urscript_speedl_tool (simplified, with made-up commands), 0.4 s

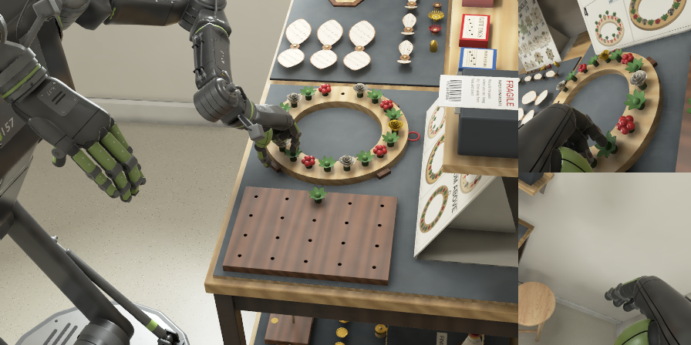R -274 718 802, 0 100 0, 90 0 -43, 96, tips 15 -12 123, 21 106 124, 4 106 125, -13 107 122, -28 104 102. L -66 1156 1300, 5 100 3, -83 6 -55, 30, tips 15 -15 124, 15 -78 125, 6 -43 74, -10 -40 66, -21 -39 60. Base. Camera 1217, -6 68 73, 100 9 0

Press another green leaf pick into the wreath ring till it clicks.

right: speedl(in_tool([0.000, 0.001, 0.001, 0.00, 0.00, 0.00]), a=5)
right: rq_move(0)
right: set_thumb([0.000, 0.000, 0.000])
right: set_index([0.000, 0.000, 0.000])
right: set_middle([0.000, 0.000, 0.000])
right: set_ring([0.000, 0.000, 0.000])
right: set_little([0.000, 0.000, 0.000])
left: speedl(in_tool([0.004, -0.002, -0.038, -0.01, 0.01, 0.00]), a=5)
left: rq_move(174)
left: set_thumb([0.000, 0.000, 0.000])
left: set_index([0.000, 0.000, 0.000])
left: set_middle([0.000, 0.000, 0.000])
left: set_ring([0.000, 0.000, 0.000])
left: set_little([0.000, 0.000, 0.000])
set_base([0.000, 0.000, 0.000])
